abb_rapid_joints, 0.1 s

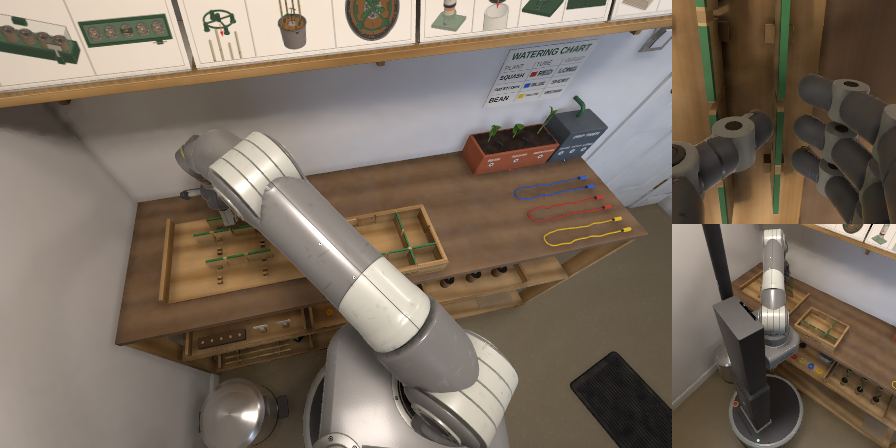R joints -55 62 -9 67 -9 54 17, 530 543 77, 11 4 -99, 95 29 12, 14, tips 0 -20 176, 30 18 178, 0 17 178, -30 17 178. Torso joints 891. Base. Head 5 58. Camera 9 163 885, 53 5 -85, 9 -100 0
MoveAbsJ [-55.3,61.8,-8.6,67.1,-8.7,53.5,17.0], vmax, fine, tool0;
g_MoveTo 14.0;
Set_thumb [0.0,-19.9,175.7];
Set_index [30.3,17.9,178.5];
Set_middle [0.0,17.3,177.9];
Set_ring [-30.3,17.4,177.9];
Set_torso [890.7];
Set_base [0.0,0.0,0.0];
Set_head [5.0,58.0];

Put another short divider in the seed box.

MoveAbsJ [-55.3,62.5,-8.5,66.9,-8.6,53.0,17.2], vmax, fine, tool0;
g_MoveTo 13.8;
Set_thumb [0.0,-19.7,175.6];
Set_index [30.3,18.6,178.5];
Set_middle [0.0,17.4,177.8];
Set_ring [-30.3,17.0,177.9];
Set_base [-0.1,0.0,0.0];
Set_head [5.2,58.0];
